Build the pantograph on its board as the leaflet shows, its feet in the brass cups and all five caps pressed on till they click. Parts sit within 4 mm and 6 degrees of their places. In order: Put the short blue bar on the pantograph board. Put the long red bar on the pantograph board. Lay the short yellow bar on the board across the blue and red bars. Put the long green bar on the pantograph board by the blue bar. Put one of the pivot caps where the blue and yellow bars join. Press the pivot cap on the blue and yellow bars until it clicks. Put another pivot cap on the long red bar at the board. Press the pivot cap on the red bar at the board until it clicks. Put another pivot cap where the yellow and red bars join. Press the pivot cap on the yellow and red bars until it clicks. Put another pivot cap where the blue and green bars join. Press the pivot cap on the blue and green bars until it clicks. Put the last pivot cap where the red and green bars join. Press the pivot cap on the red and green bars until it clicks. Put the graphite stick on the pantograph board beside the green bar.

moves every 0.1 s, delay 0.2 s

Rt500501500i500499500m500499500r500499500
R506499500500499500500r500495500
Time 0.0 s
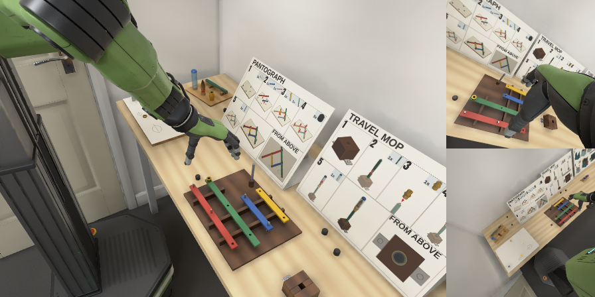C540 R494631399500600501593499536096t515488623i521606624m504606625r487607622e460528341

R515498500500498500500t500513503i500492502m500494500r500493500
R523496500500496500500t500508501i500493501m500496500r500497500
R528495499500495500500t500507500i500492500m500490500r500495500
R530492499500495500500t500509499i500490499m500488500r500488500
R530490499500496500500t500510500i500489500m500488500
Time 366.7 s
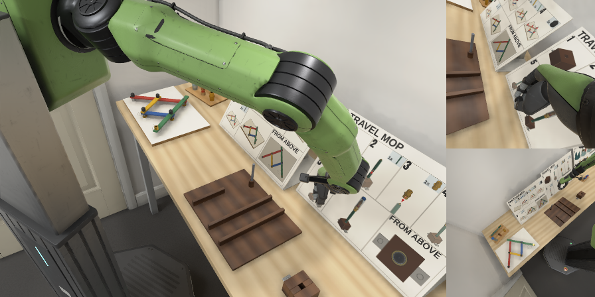C540 R564663393496600498526503596007t515537624i524558625m506559625r490543556e526556345

R479504519497509500500
R479501520498509500500
R479499520498510499500
R479497520499510499500
R479494519499510499500
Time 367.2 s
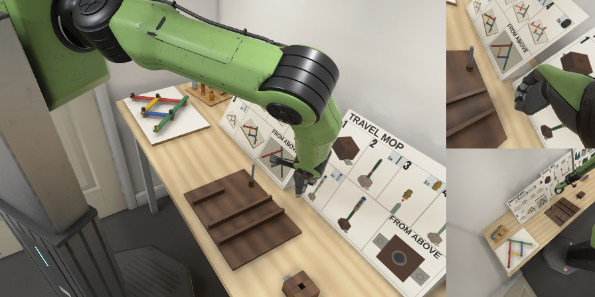C540 R553665403495600494543508590007t515537624i524558625m506559625r490543556e527555347

R480491519500510499500
R483489519500509499500
R486486519501509499500
R487485518502508498500
R488485517502507498500
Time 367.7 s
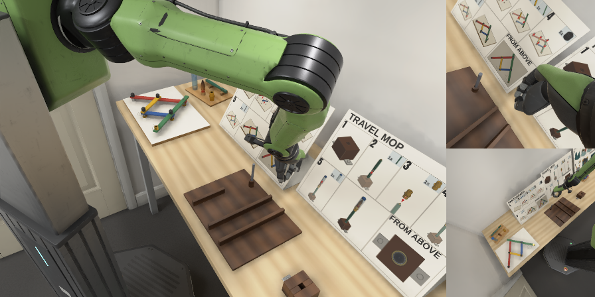C540 R543660413496600495559507580007t515537624i524558625m506559625r490543556e529552351

R490485515502506499500
R493486514503505499500
R496487513503504499500
R498492508502502499500
hold
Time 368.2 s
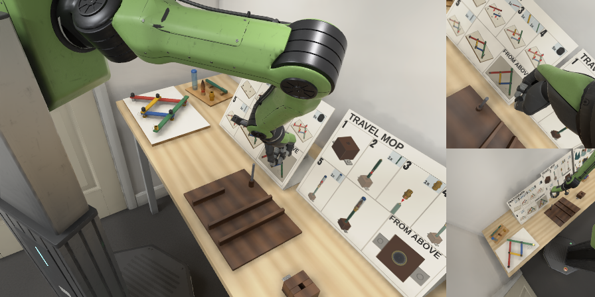C540 R539653421499600499568501573007t515537624i524558625m506559625r490543556e531549355

hold
hold
hold
hold
B500500504
B500500512
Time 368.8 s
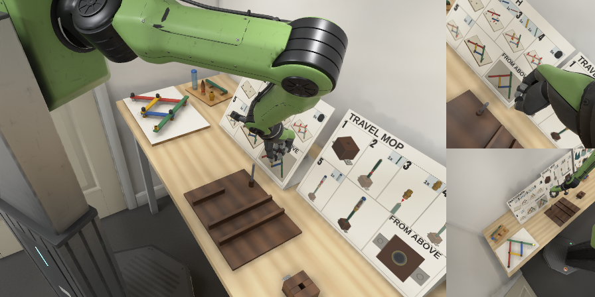C540 R539652422499600500568501573007t515537624i524558625m506559625r490543556e531549355

B500500523
B500500532
B500500541
R499499501 B500500549
B500500556
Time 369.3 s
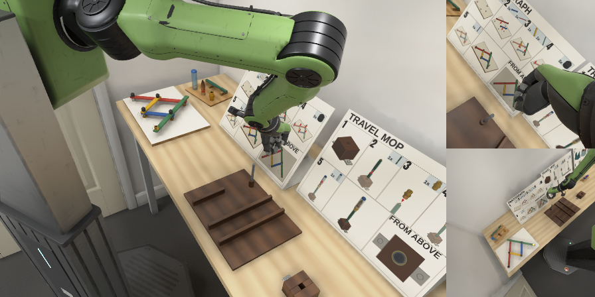C540 R536652434499600500561501579007t515537624i524558625m506559625r490543556e534549366

Rt500517493m500491495 B500500561
B500500567
R500500501 B500500573
B500500577
B500500580
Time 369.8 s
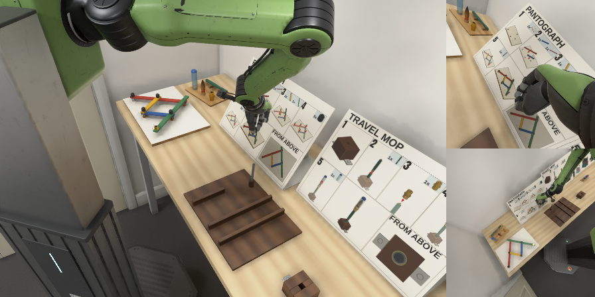C540 R523652463499600500541501591006t513537624i524558625m506559624r490543556e537548398

B500500581
B500500582
B500500583
B500500582
Rt502517494i499492497 B500500579
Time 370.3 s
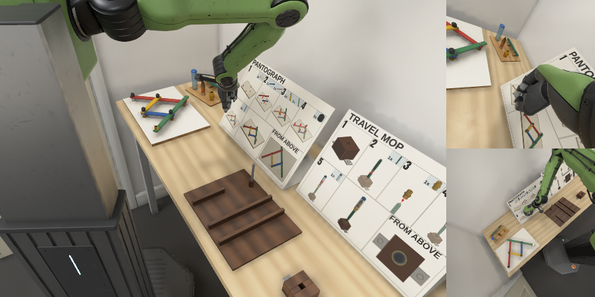C540 R497652495499600499511501599006t513537624i523558625m506559624r490543556e530548437

B500500575
B500500570
B500500566
B500500559
B500500552
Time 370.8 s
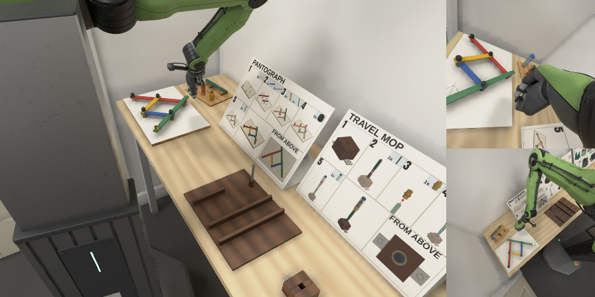C540 R466652515499600499484501599006t514537624i524558624m506559624r490543556e514548469

B500500544
B500500535
R501500499 B500500527
Rt503517494 B500500518
B500500509
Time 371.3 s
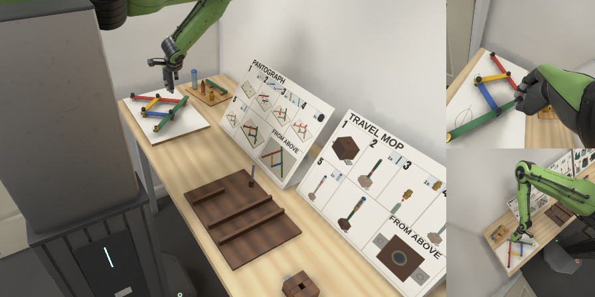C540 R447652523500600499469501595006t514537624i524558624m506559624r490543556e501548484

hold
hold
R504501507 B500500500
R508501515500501500500
R510501519
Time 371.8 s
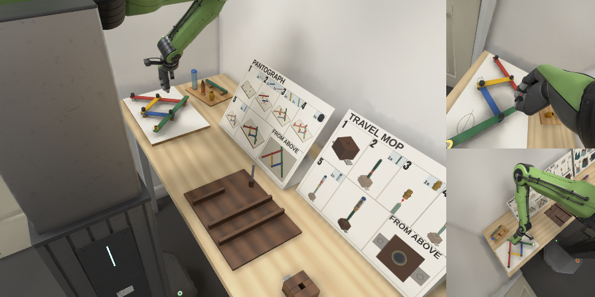C540 R445652525500600499467500595006t515537624i524558625m506559624r490543556e500548486

R511501521500502500500
R512500523
R513499524501502501500
R514498524
R513498523500501500500
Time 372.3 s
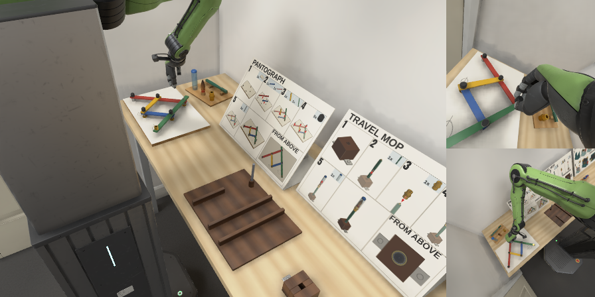C540 R451652536499600500470500595006t515537624i524558625m506559624r490543556e497545489

R511497521500501500500
R508496518501502500500
R505497510
R502499503
hold
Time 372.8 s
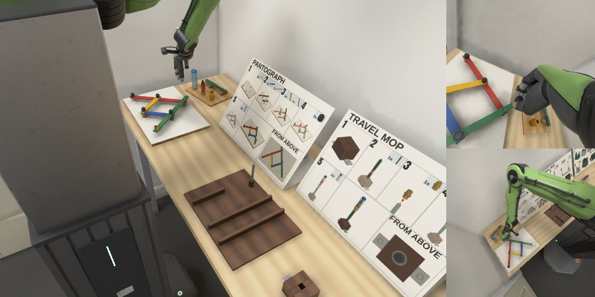C540 R457651546499600500472499596006t515537624i524558625m506558624r490543556e494543492

hold
hold
R499505500e499505501
R499513500e499513501
R500521500e498519501
R500526500e497521503
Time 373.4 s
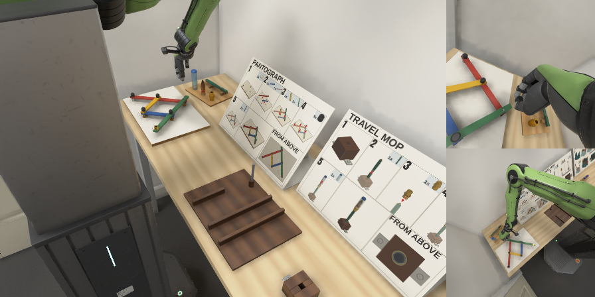C540 R457652546499600500472499596006t515537624i524558625m506558624r490543556e494545492

R500529500e495520505
R499528501t503517494i497491497e495520504
R499524501e499522501
R499518501e505524495
R499509500
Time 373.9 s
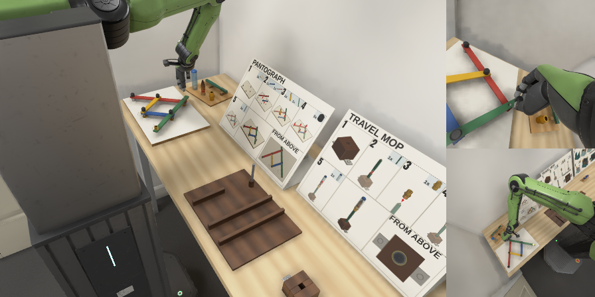C540 R457665546500600499473501596006t515537624i524558625m506558624r490543556e493557493

hold
hold
hold
hold
hold
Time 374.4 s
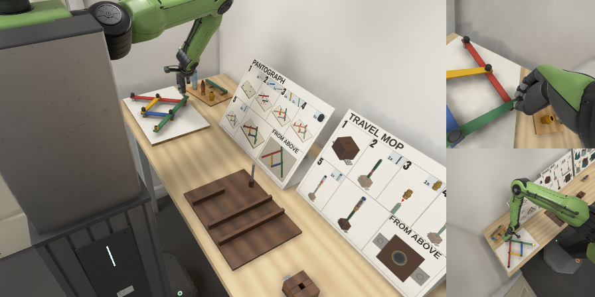C540 R457669546499600500472499596006t516537624i523559625m506558624r490543556e494561492

R500500501t500517494m500492497
R499500501
hold
R499500500
R499499500
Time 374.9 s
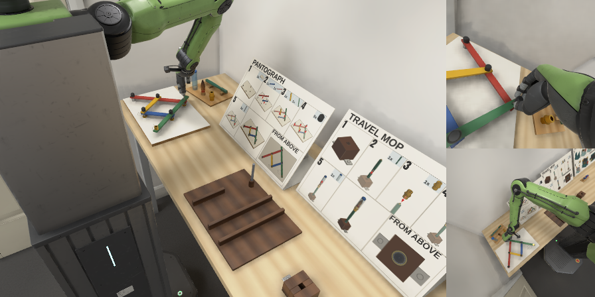C540 R457669546499600501472499596006t515537624i523558625m507559624r490543556e494561492

hold
hold
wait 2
R500500501
hold
hold
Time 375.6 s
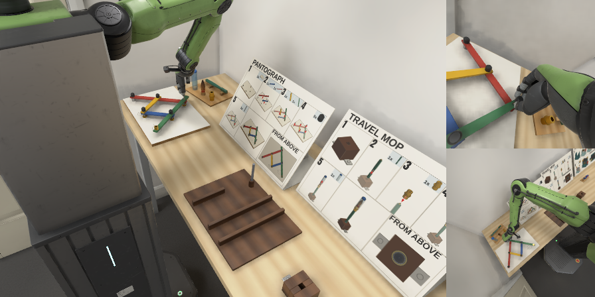C540 R456669547499600501472499596006t515537624i523558625m507559624r490543556e494561492

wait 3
R500500500
hold
hold
R500502500
R500508500e499507501
R500514500e499513501
R500516500e499515501
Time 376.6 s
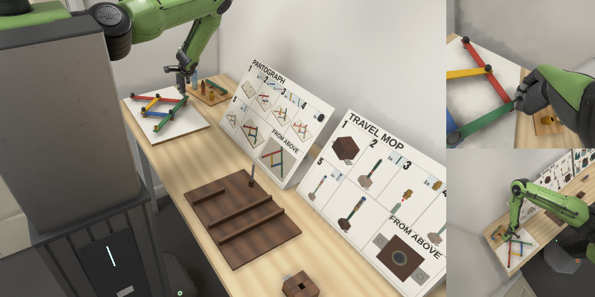C540 R457670547499600500472499596006t515537624i523558625m507559624r490543556e494562492

R500510500
hold
hold
hold
hold
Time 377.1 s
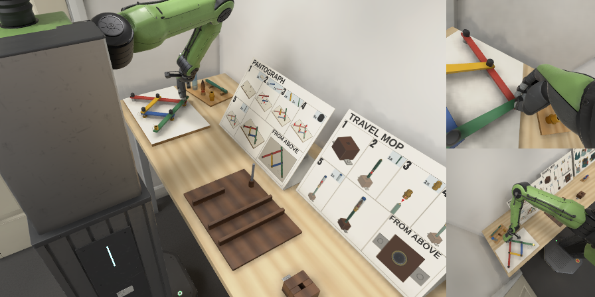C540 R457674547499600501472499596006t515537624i523558625m507559624r490543556e494566492

Rt501516494
Rt500508498i499496499m500496499
Rt500499500i500501500m500501500
R499500500t500498500i500502500m500502500
Rt500498500i500503500m500503500
Rt500497500i500503500m500503500
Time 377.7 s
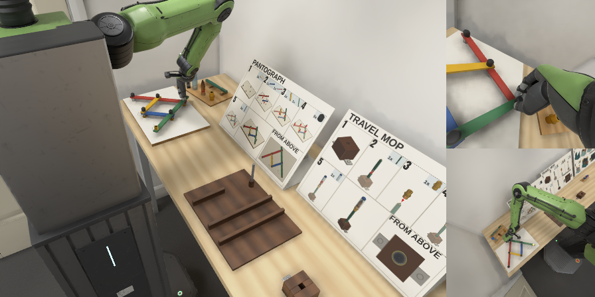C540 R456674547499600500472499596011t515535624i524560625m507560625r490543556e494566492

Rt500491500i500508500m500508500r500499503
Rr500499505
Ri500504500m500504500r500499505
Ri500501500r500499506
Rr500499505
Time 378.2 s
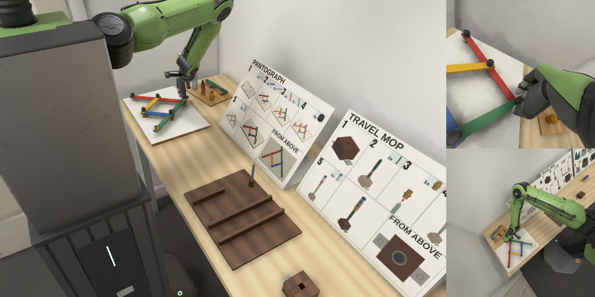C540 R456674547499600500472499596028t514526624i524568625m507569625r490542560e493566492

Rr500499504
hold
hold
R500499500
R500495500e499494501
R500488500e499487501
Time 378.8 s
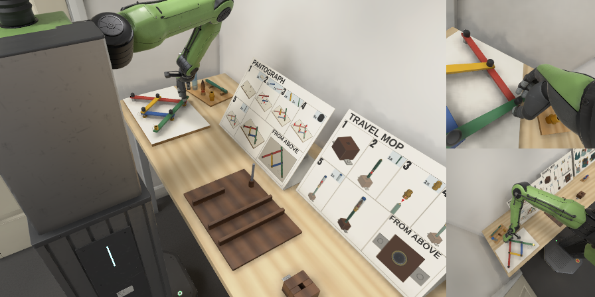C540 R456674547499600501472499596028t514525624i524568625m507569625r490540566e494566492

R500484500e499483501
R500486499e500486500
hold
hold
hold
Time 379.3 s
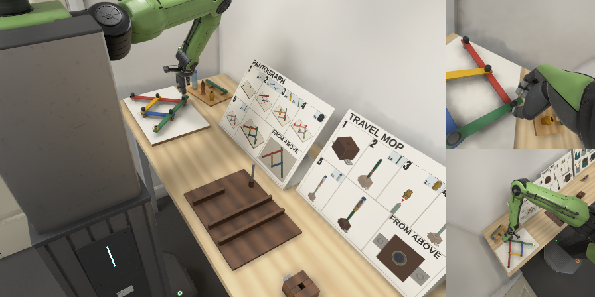C540 R456668547499600500472499596028t514525624i524568625m507569625r490540566e493560492

hold
hold
Rt501500500i500501500
Rt518508500i501515501m500507502r500499502
Rt542526491i502537496m500529504r500500519
Rt549545475i503558483m499560495r496530549
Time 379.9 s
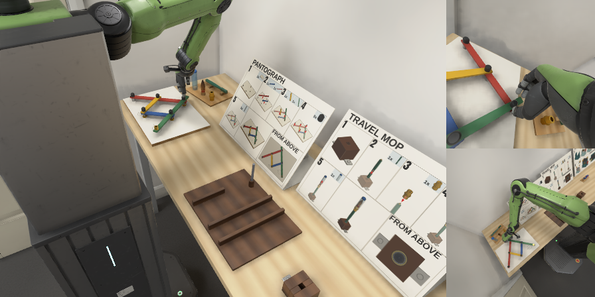C540 R456669547499600500472499596030t520527625i524573626m507570626r490540566e493560492

Rt531557460i502552476m498570478r493582543
Rt500554458i500531481m498544480r493599508
Rt491533473m499522482r497571480
Rt494511490i500504496
Rt497499503i496490509m499495504r500505495
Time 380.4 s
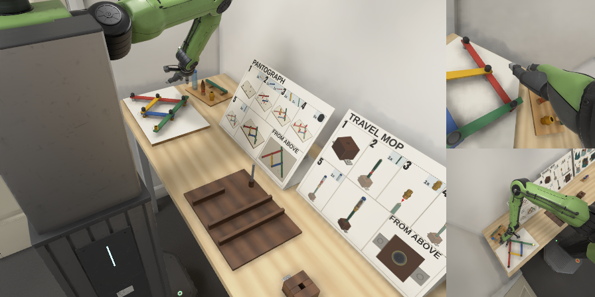C540 R456669547499600500472499596029t563599576i526639602m505648608r482637605e493560493

Rt495485511i491460524m499449522r501477514
Rt485472513i491428524m500406502r504426516
Rt474460506i496429512m502412465r507404480
Rt469459495i500450499m502451450r506430453
Rt478472494
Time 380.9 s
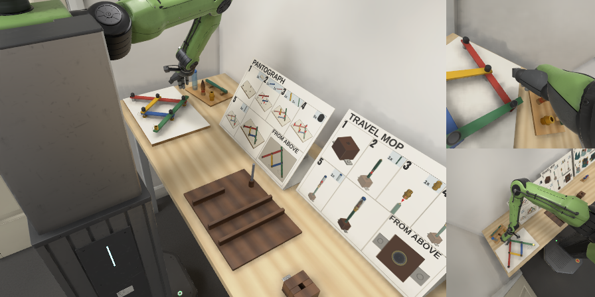C540 R456669547499600500472499596000t545574589i516571629m504557607r487566612e493560492

Ri500493498
Rt496497497i501496499m500499497r500499493
Rt498498499i500498500r500501495
Rt498498499
R501500501t499499499
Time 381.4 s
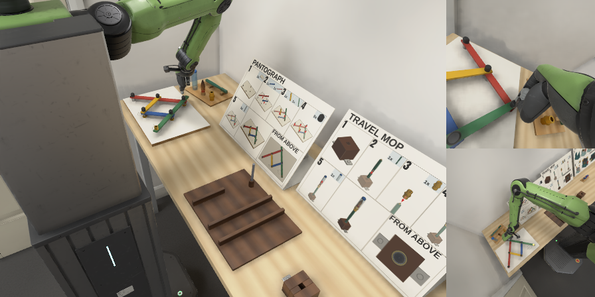C540 R456669547499600500472499596000t523545582i517549625m506543575r490540567e493560492

Rt499500499
R501500501
R501500501
hold
hold
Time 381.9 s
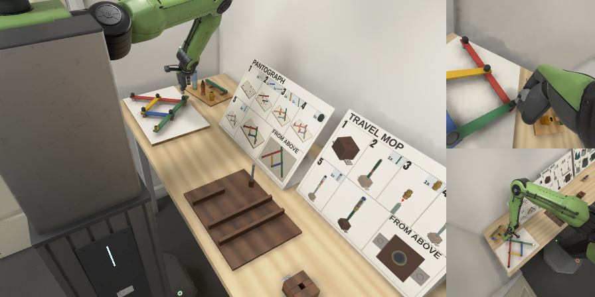C540 R457669547499600500472499596000t521544581i517547624m506543575r490541566e494561492

hold
R500502500
R500507500e499507501
R500512500e498511502
R500511501e498510501
hold
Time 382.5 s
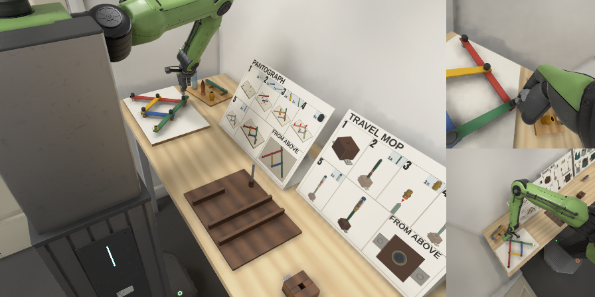C540 R457671547499600500472499596000t521544581i517547624m506543575r490541566e493563492

R500503498499499500500i500502501
hold
Ri499503501
Ri499505502
Ri499506502
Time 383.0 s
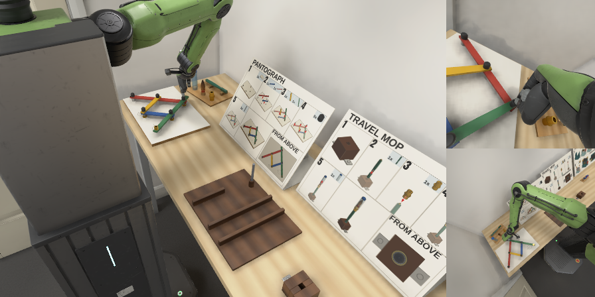C540 R457672548499600501472499596000t521544580i518544623m506543575r490541566e493564493

R501503497i499507502
R502504497
R503504497
R503505496
R504505496i499507502
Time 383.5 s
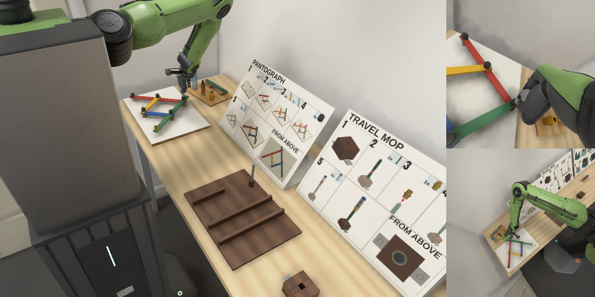C540 R457672548499600501472499596000t521544580i518545623m506543575r490541566e494565492

hold
R504506497
hold
Ri498507502
Ri498508502
hold
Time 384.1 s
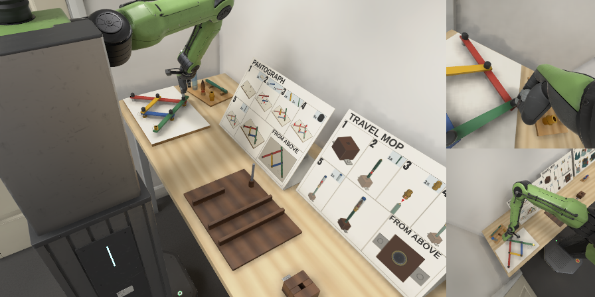C540 R457672548498600501472499596000t521544580i518545623m506543575r490541566e494565492

R503507497i498509503
R503508497
Ri498510503
Ri498512503
Ri497513504
hold
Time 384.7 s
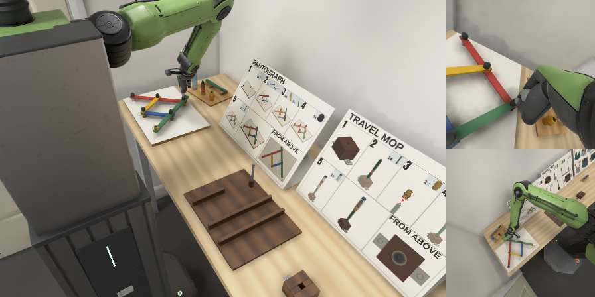C540 R457672548498600501472498596000t521544580i518544623m506543575r490541566e494565492

R504508496i497514504
Ri498512503
R503508497
R502507497i497515504
R501506498i497514504
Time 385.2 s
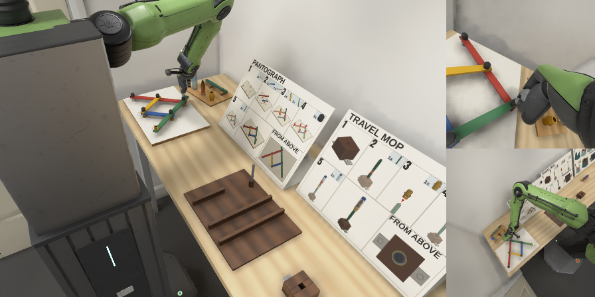C540 R457672548498600501472498596000t521544580i518545624m506543575r490541566e494565492

R500506498
Ri497516504
Ri497515504
hold
Ri497517505
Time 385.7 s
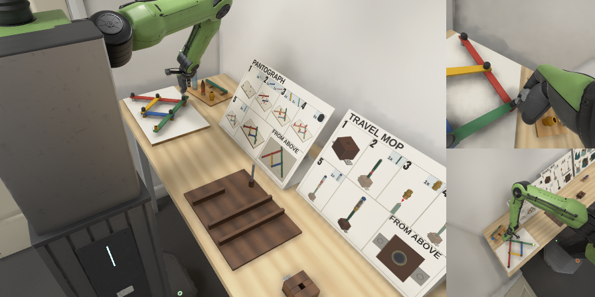C540 R457672548499600501472499596000t521544580i518545623m506543575r490541566e493564493

R501505497
R501501497e502498498
R501495497i497516504e502491499
R501490499e501487499
R500489499i499500500e501489499
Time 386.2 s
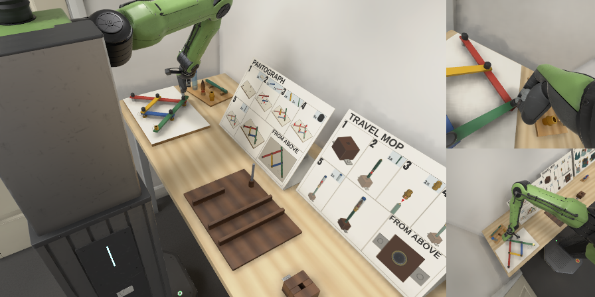C540 R457671548499600500472500596000t521544580i516556627m506543575r490541566e493563493

Ri502488497
R500498499i502489497
hold
Ri500498500
hold
